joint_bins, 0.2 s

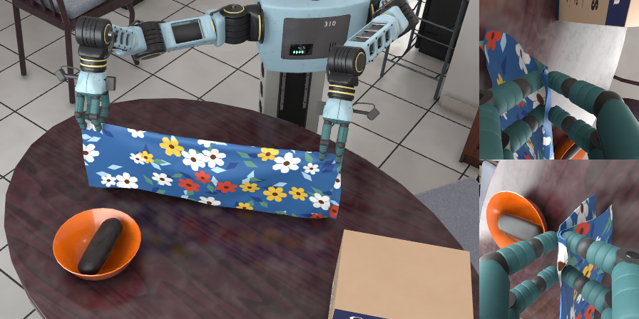R joints 96 72 -51 60 -113 103 -2, 486 -632 980, 40 -13 -91, -86 28 -42, 0, tips 18 -7 128, 19 9 127, -19 9 128, -19 -6 127. L joints 124 -12 -122 40 -57 59 30, 658 -94 980, 59 -22 -78, 74 -24 63, 0, tips 19 -4 128, 19 -19 129, -19 -16 130, -19 -4 127. Torso joints 488. Camera 1665 -465 1981, -71 11 -69, 14 99 2

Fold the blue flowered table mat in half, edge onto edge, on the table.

128 128 128 128 128 128 128 0 128 128 128 128 128 128 128 128 128 128 128 128 128 128 128 128 128 128 128 0 128 128 128 128 128 128 128 128 128 128 128 128 128
